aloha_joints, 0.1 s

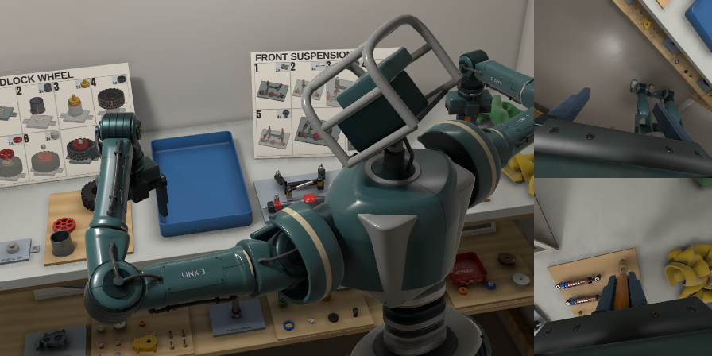R joints 82 95 -86 85 -89 86 -155, 333 -611 107, 0 0 -100, -58 -82 0, 20. L joints 127 78 -95 113 111 -115 39, 339 372 308, 0 0 -100, 0 -100 0, 110. Torso joints 405. Base. Camera -733 849 1213, 65 -49 -58, -61 -79 -3
[2.223, 1.353, -1.661, 1.964, 1.933, -2.013, 0.689, 1.00, 1.440, 1.663, -1.501, 1.489, -1.555, 1.510, -2.700, 0.18, 0.405, 0.000, 0.000, 0.000]

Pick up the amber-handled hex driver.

[2.223, 1.354, -1.661, 1.964, 1.933, -2.013, 0.689, 1.00, 1.443, 1.663, -1.494, 1.490, -1.557, 1.519, -2.699, 0.14, 0.405, 0.000, 0.000, 0.000]
